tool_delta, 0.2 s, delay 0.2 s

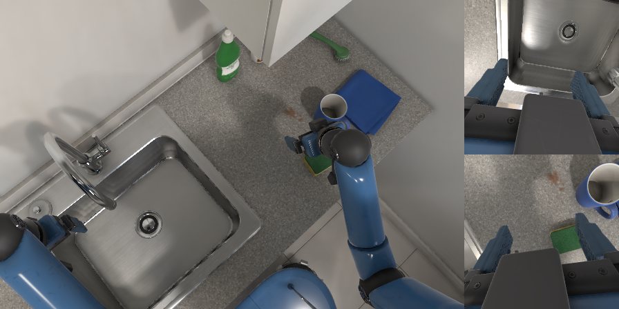R 202 891 307, -17 89 43, 91 -2 41, 94. L -362 826 34, 0 100 0, 75 0 66, 94. Camera 1978, 1 96 27, 100 -1 0

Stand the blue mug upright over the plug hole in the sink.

R485596521496514509500 L500500500
